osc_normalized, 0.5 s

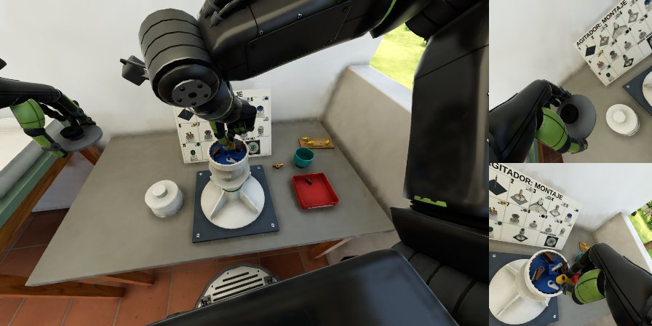R 378 -54 326, 0 0 -100, 80 -61 0, 0, tips 15 35 124, 16 56 126, 7 44 70, -9 41 62, -21 39 56. L 435 259 360, 0 -1 -100, -99 17 0, 80, tips 15 -2 124, 20 -99 126, 4 -97 125, -12 -94 121, -28 -95 107. Camera 96 -16 583, 62 -16 -76, -25 -97 0

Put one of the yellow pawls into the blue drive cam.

[-0.001, 0.001, -0.143, 0.000, 0.000, 0.000, 1.00, 0.000, 0.000, 0.000, 0.000, 0.000, 0.000, 0.000, 0.000, 0.000, 0.000, 0.000, 0.000, 0.000, 0.000, 0.000, 0.000, -0.001, 0.000, 0.000, 0.000, 0.000, -0.36, 0.000, 0.000, 0.000, 0.000, 0.000, 0.000, 0.000, 0.000, 0.000, 0.000, 0.000, 0.000, 0.000, 0.000, 0.000]
